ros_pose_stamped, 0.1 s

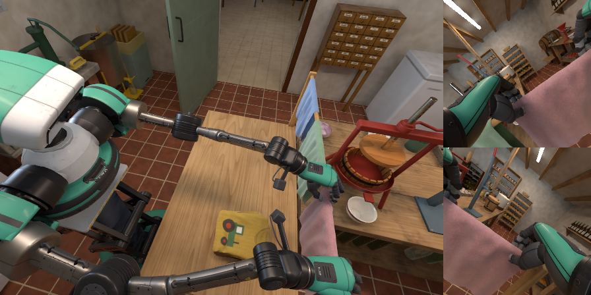R 808 -122 1179, 49 10 -87, 86 9 50, 17, tips 16 29 126, 22 61 127, 4 60 126, -13 58 124, -28 54 109. L 808 80 1179, 49 -11 -86, -86 9 -50, 17, tips 15 -29 125, 22 -61 127, 4 -60 127, -13 -58 123, -28 -53 109. Base. Camera 534 -268 1732, -11 64 -76, 97 22 5
right_pose: {position: {x: 0.8076, y: -0.1216, z: 1.1791}, orientation: {x: 0.640, y: 0.724, z: 0.208, w: 0.154}}
right_gripper: {position: 0.0167}
right_thumb: {thumb_x: 0.0158, thumb_y: 0.0290, thumb_z: 0.1257}
right_index: {index_x: 0.0220, index_y: 0.0609, index_z: 0.1268}
right_middle: {middle_x: 0.0035, middle_y: 0.0603, middle_z: 0.1258}
right_ring: {ring_x: -0.0134, ring_y: 0.0584, ring_z: 0.1235}
right_little: {little_x: -0.0275, little_y: 0.0541, little_z: 0.1093}
left_pose: {position: {x: 0.8078, y: 0.0804, z: 1.1795}, orientation: {x: -0.640, y: 0.723, z: -0.211, w: 0.153}}
left_gripper: {position: 0.0166}
left_thumb: {thumb_x: 0.0152, thumb_y: -0.0292, thumb_z: 0.1250}
left_index: {index_x: 0.0216, index_y: -0.0614, index_z: 0.1266}
left_middle: {middle_x: 0.0036, middle_y: -0.0601, middle_z: 0.1273}
left_ring: {ring_x: -0.0131, ring_y: -0.0584, ring_z: 0.1227}
left_little: {little_x: -0.0279, little_y: -0.0528, little_z: 0.1093}
base: {forward: 0.0000, left: 0.0000, turn_left: 0.000}

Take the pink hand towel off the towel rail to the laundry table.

right_pose: {position: {x: 0.8026, y: -0.1211, z: 1.1849}, orientation: {x: 0.640, y: 0.723, z: 0.209, w: 0.154}}
right_gripper: {position: 0.0000}
right_thumb: {thumb_x: 0.0161, thumb_y: 0.0415, thumb_z: 0.1226}
right_index: {index_x: 0.0211, index_y: 0.0512, index_z: 0.1238}
right_middle: {middle_x: 0.0037, middle_y: 0.0574, middle_z: 0.1247}
right_ring: {ring_x: -0.0127, ring_y: 0.0522, ring_z: 0.1216}
right_little: {little_x: -0.0270, little_y: 0.0542, little_z: 0.1093}
left_pose: {position: {x: 0.8030, y: 0.0808, z: 1.1849}, orientation: {x: -0.640, y: 0.722, z: -0.211, w: 0.153}}
left_gripper: {position: 0.0000}
left_thumb: {thumb_x: 0.0158, thumb_y: -0.0404, thumb_z: 0.1225}
left_index: {index_x: 0.0208, index_y: -0.0540, index_z: 0.1246}
left_middle: {middle_x: 0.0040, middle_y: -0.0536, middle_z: 0.1247}
left_ring: {ring_x: -0.0127, ring_y: -0.0536, ring_z: 0.1215}
left_little: {little_x: -0.0278, little_y: -0.0535, little_z: 0.1093}
base: {forward: -0.0002, left: 0.0000, turn_left: 0.000}
